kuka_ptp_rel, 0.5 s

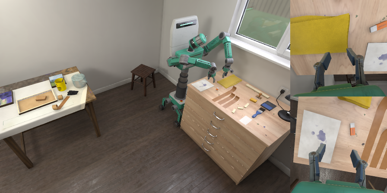R joints 127 15 60 91 -44 -61 -36, 499 -25 1043, -2 26 -97, 100 6 -1, 70. L joints 149 9 19 104 -25 -50 40, 491 224 1015, 2 3 -100, 19 -98 -3, 46. Torso joints 280. Base. Camera 1621 -1611 2310, -65 38 -66, 50 87 1

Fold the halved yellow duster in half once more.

L: PTP_REL {A1 -0.76, A2 1.15, A3 2.10, A4 -0.17, A5 -0.63, A6 -0.85, A7 -4.47}
